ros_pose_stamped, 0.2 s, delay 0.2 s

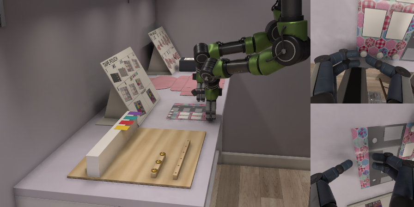R 457 -130 19, -5 20 -98, -21 96 21, 40, tips 0 -29 130, 12 28 130, -12 28 131. L 354 58 8, -1 0 -100, 22 -98 0, 12, tips 0 16 129, 12 -15 132, -12 -11 129. Base. Camera -81 1583 562, 40 -87 -29, -91 -41 -3
right_pose: {position: {x: 0.4571, y: -0.1305, z: 0.0192}, orientation: {x: 0.107, y: -0.989, z: -0.105, w: 0.012}}
right_gripper: {position: 0.0401}
right_thumb: {thumb_x: 0.0000, thumb_y: -0.0293, thumb_z: 0.1297}
right_index: {index_x: 0.0115, index_y: 0.0278, index_z: 0.1305}
right_middle: {middle_x: -0.0115, middle_y: 0.0279, middle_z: 0.1306}
left_pose: {position: {x: 0.3535, y: 0.0583, z: 0.0077}, orientation: {x: -0.994, y: -0.109, z: 0.003, w: 0.002}}
left_gripper: {position: 0.0116}
left_thumb: {thumb_x: 0.0000, thumb_y: 0.0155, thumb_z: 0.1289}
left_index: {index_x: 0.0115, index_y: -0.0154, index_z: 0.1315}
left_middle: {middle_x: -0.0115, middle_y: -0.0108, middle_z: 0.1292}
base: {forward: 0.0000, left: 0.0000, turn_left: 0.000}

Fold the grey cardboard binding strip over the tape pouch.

right_pose: {position: {x: 0.4570, y: -0.1309, z: 0.0196}, orientation: {x: 0.107, y: -0.989, z: -0.105, w: 0.012}}
right_gripper: {position: 0.0400}
right_thumb: {thumb_x: 0.0000, thumb_y: -0.0297, thumb_z: 0.1300}
right_index: {index_x: 0.0115, index_y: 0.0281, index_z: 0.1303}
right_middle: {middle_x: -0.0115, middle_y: 0.0283, middle_z: 0.1306}
left_pose: {position: {x: 0.3737, y: 0.0567, z: 0.0261}, orientation: {x: -0.994, y: -0.109, z: 0.003, w: 0.002}}
left_gripper: {position: 0.0208}
left_thumb: {thumb_x: 0.0000, thumb_y: 0.0202, thumb_z: 0.1299}
left_index: {index_x: 0.0115, index_y: -0.0186, index_z: 0.1305}
left_middle: {middle_x: -0.0115, middle_y: -0.0177, middle_z: 0.1301}
base: {forward: 0.0001, left: -0.0001, turn_left: 0.000}
